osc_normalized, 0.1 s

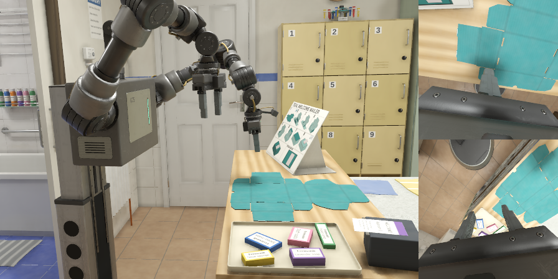R 413 -106 321, 3 0 -100, 47 88 1, 58. L 531 215 133, 11 1 -99, 6 -100 0, 0. Base. Camera 644 -1244 472, -20 96 -20, 98 20 -3

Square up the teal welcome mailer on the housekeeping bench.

[0.092, 0.008, -0.084, 0.021, -0.016, -0.261, 0.67, 0.105, 0.042, -0.065, 0.001, -0.047, 0.017, 1.00, 0.000, 0.000, 0.000]
